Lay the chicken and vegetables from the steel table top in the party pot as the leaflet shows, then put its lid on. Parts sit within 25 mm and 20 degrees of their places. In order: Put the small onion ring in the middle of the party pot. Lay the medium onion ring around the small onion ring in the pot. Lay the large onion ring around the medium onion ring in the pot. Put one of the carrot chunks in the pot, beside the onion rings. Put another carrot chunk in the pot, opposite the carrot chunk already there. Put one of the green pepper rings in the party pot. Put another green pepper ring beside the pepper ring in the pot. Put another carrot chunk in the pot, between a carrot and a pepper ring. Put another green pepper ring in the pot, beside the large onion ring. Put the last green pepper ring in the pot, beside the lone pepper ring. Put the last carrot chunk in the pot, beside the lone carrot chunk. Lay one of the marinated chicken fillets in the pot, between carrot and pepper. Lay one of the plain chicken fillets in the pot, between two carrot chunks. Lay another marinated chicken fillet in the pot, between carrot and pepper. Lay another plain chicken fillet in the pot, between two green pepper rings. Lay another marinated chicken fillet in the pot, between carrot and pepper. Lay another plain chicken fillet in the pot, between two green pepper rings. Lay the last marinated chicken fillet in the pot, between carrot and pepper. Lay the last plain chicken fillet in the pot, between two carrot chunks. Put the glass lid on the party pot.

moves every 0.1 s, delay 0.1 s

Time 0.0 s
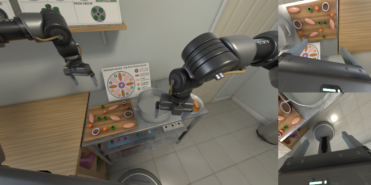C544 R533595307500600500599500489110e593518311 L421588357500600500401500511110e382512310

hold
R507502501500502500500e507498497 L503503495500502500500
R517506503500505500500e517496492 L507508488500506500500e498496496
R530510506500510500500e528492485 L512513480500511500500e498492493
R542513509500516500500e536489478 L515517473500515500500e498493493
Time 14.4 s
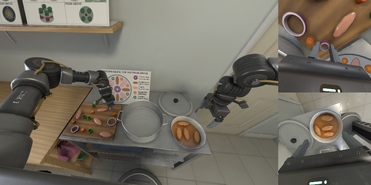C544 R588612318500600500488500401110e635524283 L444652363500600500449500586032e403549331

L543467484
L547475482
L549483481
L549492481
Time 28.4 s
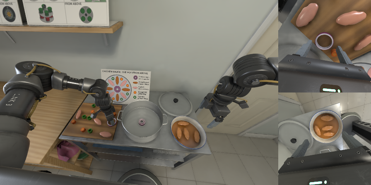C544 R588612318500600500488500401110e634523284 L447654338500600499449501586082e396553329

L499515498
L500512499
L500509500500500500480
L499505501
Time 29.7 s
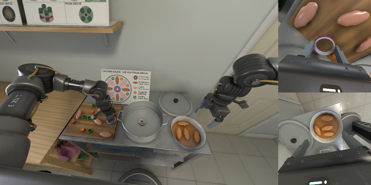C544 R588612318500600500488500401110e634523283 L448654338500600499449501586066e396555329

L505449501e501462498
L507450501e502463497
L512449500
L517451498e515461498
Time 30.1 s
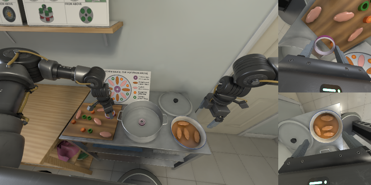C544 R588612318500600500488500401110e634523284 L450632338500600500449500586066e395540328

L524459499e521459499
L530470499500501500500e528470502
L537487499e534489508
L543500501e541499512
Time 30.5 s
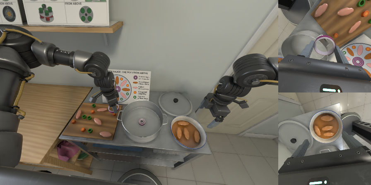C544 R588612318500600500488500401110e634523284 L461617338500600500450500587066e403525328

L547512502e546509514
L548519503e548513512
L547525501
L545529498
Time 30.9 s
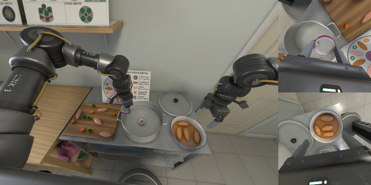C544 R588612318500600500488500401110e634523283 L481623338500600499450501587066e423527332

L540531499
L535534500
L528536501
L522538500
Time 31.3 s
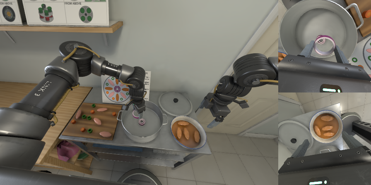C544 R588612318500600500488500401110e634523283 L497636338500600499450501587066e441538335

L514536500
L509533500
L505527501
L501522501
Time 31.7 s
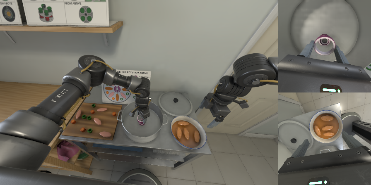C544 R588612318500600500488500401110e634523283 L504651338500600499450501587066e450551335

L500516500
L500510499
L500505499
hold
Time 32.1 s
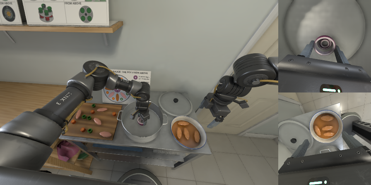C544 R588612318500600500488500401110e634523283 L504657338500600500450501587066e451556335

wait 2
L500500500
L500502500
L500505500
L500507500
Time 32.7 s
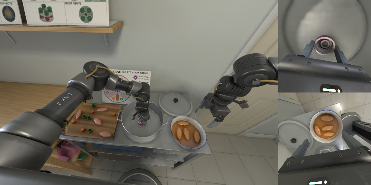C544 R588612318500600500488500401110e634523283 L504658338500600500450500587066e451557335

L500509500
L500509500
L500507500
L499504500
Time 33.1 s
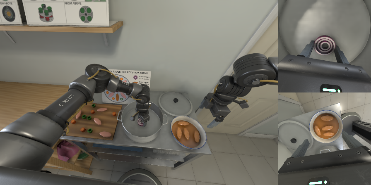C544 R588612318500600500488500401110e634523283 L504662338500600500450501587066e452560335

L499502499
hold
L500500500
hold
L500500500500500500514
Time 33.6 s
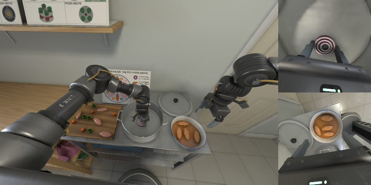C544 R588612318500600500488500401110e634523283 L504663338500600500450500587066e452561335

L500500500500500500509
L501499500
hold
L499498500
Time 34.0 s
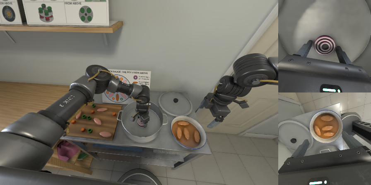C544 R588612318500600500488500401110e634523283 L504663338500600500450501587080e452561335

L496489500
L492478500
L481468501500500501500
L470463501499500501466e472469504
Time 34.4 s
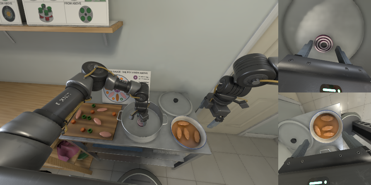C544 R588612318500600500488500401110e634523283 L501656338500600500450500587075e450557335

Re500500500 L464463500499500502500e466467503
L460466499499500502500e464471500
L455470498498500502500e460475497
L452471500498500502500
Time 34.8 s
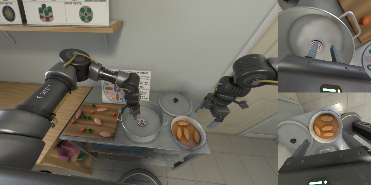C544 R588612318500600500488500401110e634524284 L486641338498600499450500587041e436545336

L448481499498500502500
L446488499498500503500
L445495499498500503500
L446499500498500503500e459494489
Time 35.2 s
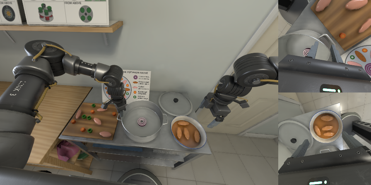C544 R588611318500600500488500401110e634523283 L464633338495600497450500587041e416537334

L448501499
L449502498499500502500
L448505498499499503500
L449507498498500503500
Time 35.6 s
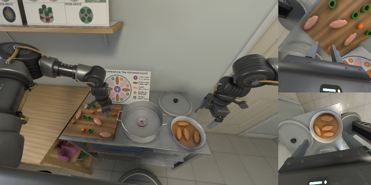C544 R588612318500600500488500401110e634524284 L441635338492600495450500587041e397537328

L446508498498500503500e465503481
L445508499e465502478
L446510499499500502500
L446512498499500503500
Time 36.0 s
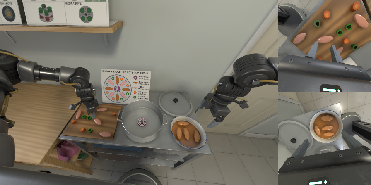C544 R588612318500600500488500401110e634523283 L418638337489599493450501586041e382537320

L446513498499500503500
L447513500499500502500
L447514500499500502500e479507481
L451513500499500502500e481510482
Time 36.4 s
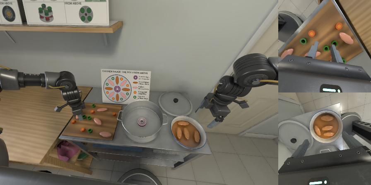C544 R588612318500600500488500401110e634523283 L395644337486599491450501586041e369542310

L457513501500500502500e484515484
L465513500500500502500
L477512501
L487511501
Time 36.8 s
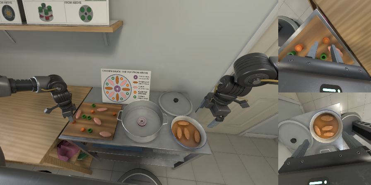C544 R588611318500600500488500401110e634523283 L378649337484598490450501586041e362546303

L495507501
hold
hold
hold
L501506499
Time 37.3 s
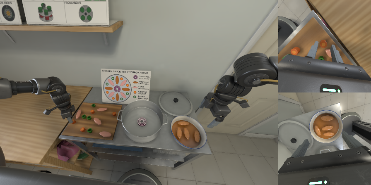C544 R588611318500600500488500401110e634523283 L375651337483598490450500586041e361548303

L502512498e500511501
L502515499e500515501
L501516500
L500512500
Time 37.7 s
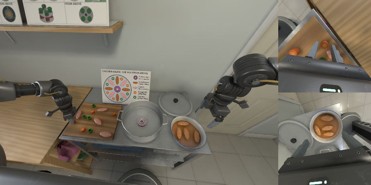C544 R588612318500600500488500401110e634524284 L376656337483598490450500586041e361552303

L500507501500500500479
L500504500
L500502500
hold
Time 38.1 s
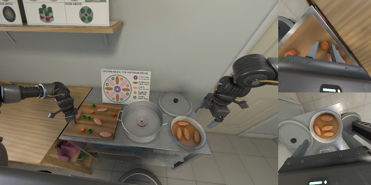C544 R588612318500600500488500401110e634524284 L376660337483598489450501586033e362555304

Le498504497
hold
L500498499500500500492
L503489499
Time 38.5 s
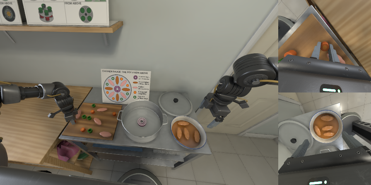C544 R588612318500600500488500401110e634523283 L376660337483598489450501586026e362555304

L508477499
L522469498
L536466496500501500500
L544469495499502500500e514481515
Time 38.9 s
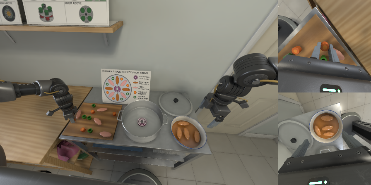C544 R588612318500600500488500401110e634523283 L381652337483598490450500586026e361552303

L549471496499503500500e524473523
L550474496499503500500e529470525
L551475497499503500500e532470525
L552478497499503500500e538474526
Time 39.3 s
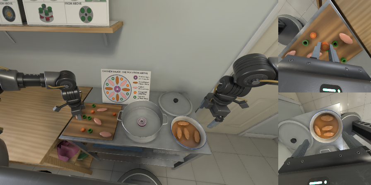C544 R588612318500600500488500401110e634523283 L400639335483598491453500588026e370541311

L554479498500503500500e540478525
L554480498500503500500e542481523
L553479497499503499500e545475519
L554481497499503499500e547476517
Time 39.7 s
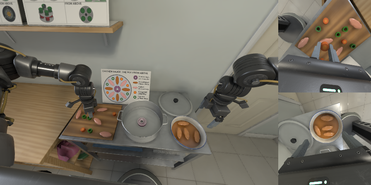C544 R588612318500600500488500401110e634523284 L423630334482598492457500590026e387532322

L555484496500503499500e547483515
L554487494500503500500e547489514
L553491494500503500500e548493512
L553500496500503500500e549500512
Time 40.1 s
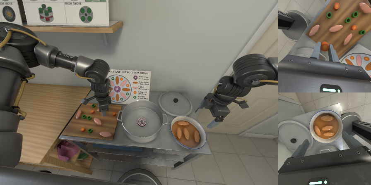C544 R588612318500600500488500401110e634523284 L446623332482598492461500592026e407524328

L552510498500504499500e550509511
R500500500 L547523497500504499500
L540535496500503500500
L528545497500502500500
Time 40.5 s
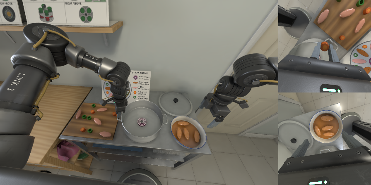C544 R588612318500600500488500401110e634523284 L468627330481598493466500594026e429527333

L517550499500502499500
L508547501501502499500
L502540501501502499500
L499530501
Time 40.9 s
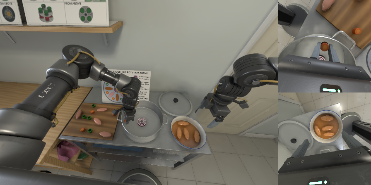C544 R588612318500600500488500401110e634523283 L477646329481598493469501595026e440543336

L499521500
L499511500
hold
hold
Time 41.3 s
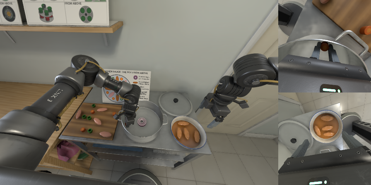C544 R588612318500600500488500401110e634523283 L477656330481598494470500595026e441551336

hold
L500504500
L500509500
L500512500
L500512500
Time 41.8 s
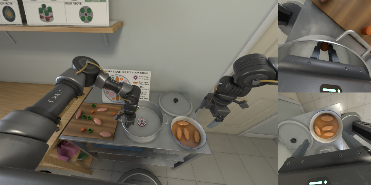C544 R588612318500600500488500401110e634523284 L477658330481598494470500595026e442553337

L500509499
L500504500500500500514
L500502500500500500508
L500502500
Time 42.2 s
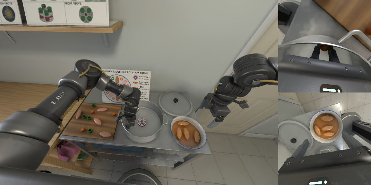C544 R588612318500600500488500401110e634523283 L477662330482598494470501595026e442556336

hold
L500498500
L500488499
L501476499
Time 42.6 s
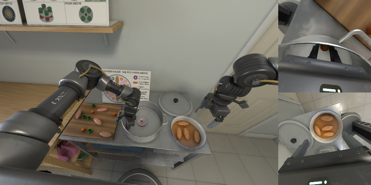C544 R588612318500600500488500401110e634523283 L477662330481598494470501595034e442556336

L500461500501500497500
L497450502502500493507
L493452505503500491500e463462497
L489460509503500491500e463466494
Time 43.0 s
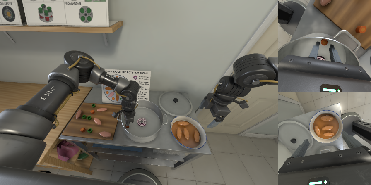C544 R588612318500600500488500401110e634523283 L476647330486599495470500595034e435545336

L482474515502500491500e455481493
L475489521502500491500e449495492
L466500528503500490500e439503488
L460509532503500488500e438513484
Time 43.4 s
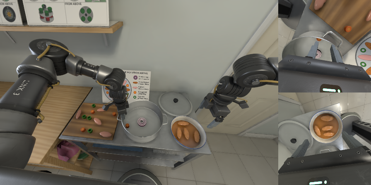C544 R588612318500600500488500401110e634524284 L469635336500600500470500595041e416536334

L460518532503500488500e441520482
L464524531504500489500
L474527523504500491500
L485526514503500493500
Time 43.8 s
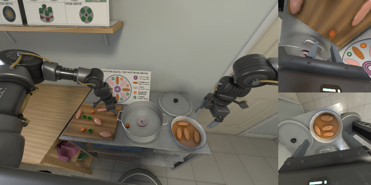C544 R588612318500600500488500401110e635524284 L454642350517599504470501596041e393543327

L494522506
L499516502
L501508500
hold
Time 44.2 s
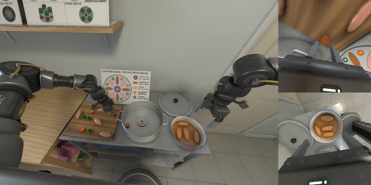C544 R588612318500600500488500401110e634524283 L449651354523597506471501596041e387551324

hold
L500500500
L500501500
L501506499
L502512499
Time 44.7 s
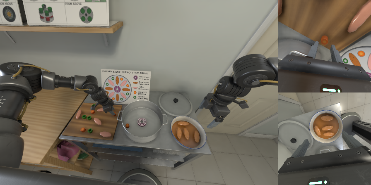C544 R588612318500600500488500401110e634524284 L449652354523597507470500596041e387552325

L501516499
L500516500
L500512500
L500507499500500500479
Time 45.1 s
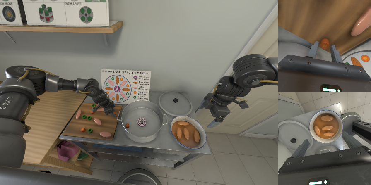C544 R588612318500600500488500401110e634524283 L450658353523597506470501596041e388556325

L499504499
hold
hold
L500500500
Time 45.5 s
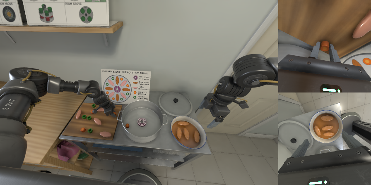C544 R588612318500600500488500401110e634524284 L450660353523597506471501596026e389558325

hold
L500498500500500500492
L500490500e498490499
L501478499e497484499
L506464498e498476499
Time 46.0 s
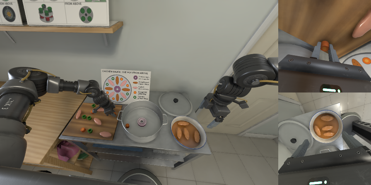C544 R588612318500600500488500401110e634523283 L450659353523597507470500596025e388556325

L512455498e501470500
L522456498e510471504
L532464497e519476508
L542475497e530484513
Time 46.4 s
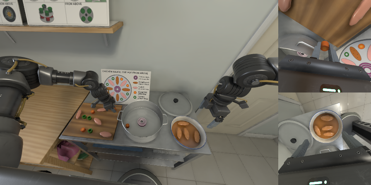C544 R588612318500600500488500401110e634524284 L455642353523597507470500596025e390545326

L547487496e536491515
L549498497e542500516
L550504498e545504515
L551508497e545507513
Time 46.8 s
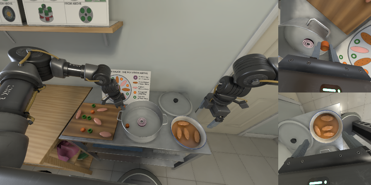C544 R588612318500600500488500401110e634523283 L474635351522597506471501596025e405541331

L550511496e546512511
L550515494e548513508
L550517494
L550518495
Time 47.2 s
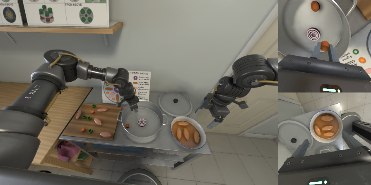C544 R588612318500600500488500401110e634524284 L496640349522597506470501596025e425545336

L550517496501500499500
L547519496
L545519496e546515494
L538517498
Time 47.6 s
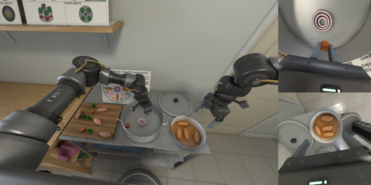C544 R588612318500600500488500401110e634523283 L517647347523597506471501596025e446553336

L531515499
L520513500
L510512500
L503507500
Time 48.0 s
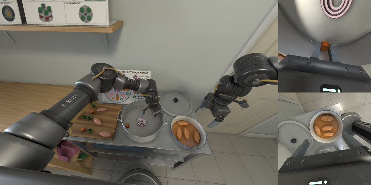C544 R588611318500600500488500401110e634523283 L530654347523597507470500596025e460558333

hold
hold
hold
L499504499
